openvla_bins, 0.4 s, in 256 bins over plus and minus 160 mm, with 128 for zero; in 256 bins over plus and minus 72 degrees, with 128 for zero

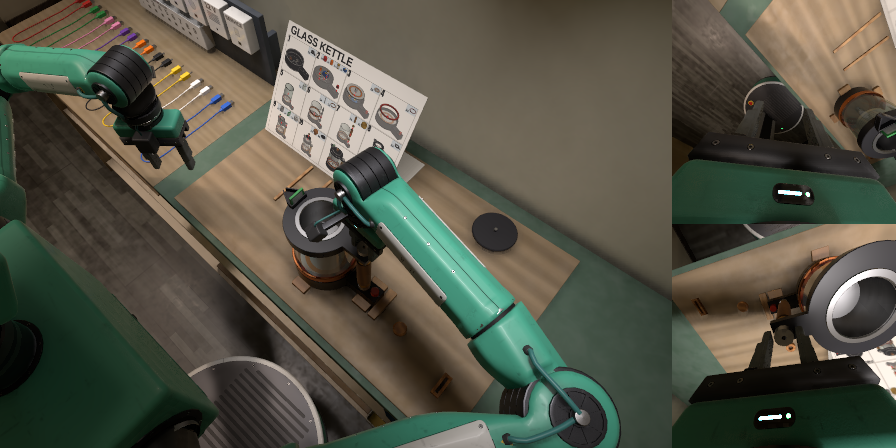R 54 42 786, 6 51 86, -67 -62 41, 33. L -321 -122 842, 6 51 86, 99 4 -10, 59. Base. Camera 916, -6 -51 -86

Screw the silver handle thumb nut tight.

127 129 127 128 128 128 78 128 128 128 128 128 128 137 128 128 128
